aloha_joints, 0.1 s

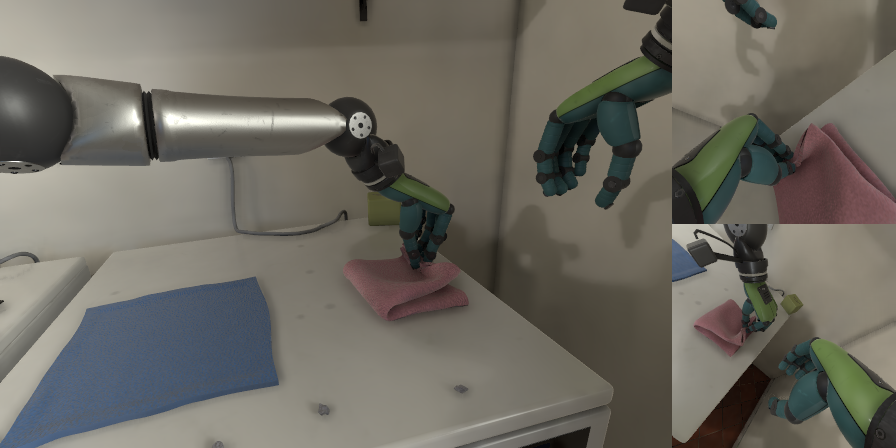R joints 77 19 -67 52 87 -63 -30, 723 -84 157, 0 1 -100, 56 83 1, 42, tips 15 18 124, 21 76 125, 4 75 125, -13 76 122, -27 78 109. L joints 68 19 -73 52 75 -48 -14, 726 91 36, 2 3 -100, -74 67 0, 0, tips 14 -35 126, 21 -49 125, 3 -49 127, -12 -47 121, -27 -49 109. Camera 254 -90 269, 77 55 -33, 56 -82 -6
[1.189, 0.333, -1.276, 0.913, 1.307, -0.841, -0.252, 0.00, 0.014, -0.035, 0.126, 0.021, -0.049, 0.125, 0.003, -0.049, 0.127, -0.012, -0.047, 0.121, -0.027, -0.049, 0.109, 1.344, 0.337, -1.177, 0.901, 1.526, -1.104, -0.532, 0.44, 0.015, 0.018, 0.124, 0.021, 0.076, 0.125, 0.004, 0.075, 0.125, -0.013, 0.076, 0.122, -0.027, 0.078, 0.109]

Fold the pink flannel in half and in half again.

[1.185, 0.351, -1.268, 0.942, 1.307, -0.832, -0.245, 0.00, 0.017, -0.059, 0.117, 0.020, -0.038, 0.120, 0.004, -0.042, 0.123, -0.012, -0.048, 0.122, -0.027, -0.050, 0.109, 1.344, 0.337, -1.177, 0.902, 1.526, -1.104, -0.531, 0.44, 0.015, 0.018, 0.124, 0.021, 0.076, 0.125, 0.004, 0.075, 0.125, -0.013, 0.076, 0.122, -0.028, 0.077, 0.109]
